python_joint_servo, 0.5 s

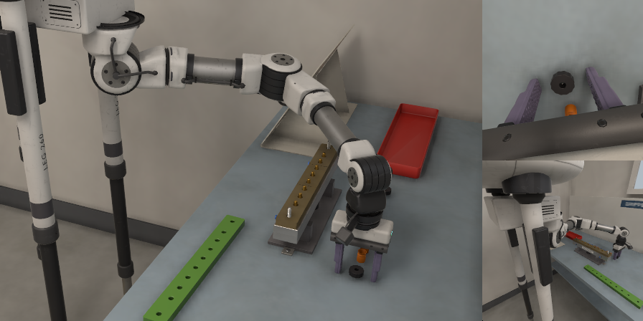R joints -29 87 100 80 92 80 -140, 822 -104 14, 1 1 -100, -100 2 -1, 62. Torso joints 669. Base. Camera 919 -1130 797, -28 83 -47, 94 34 3
arm.servo_j([-0.514, 1.514, 1.743, 1.394, 1.608, 1.391, -2.439])
arm.gripper.move(0.062)
torso.move(0.669)
base.move(0.000, 0.000, 0.000)

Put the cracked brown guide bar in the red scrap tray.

arm.servo_j([-0.533, 1.590, 1.686, 1.431, 1.546, 1.459, -2.446])
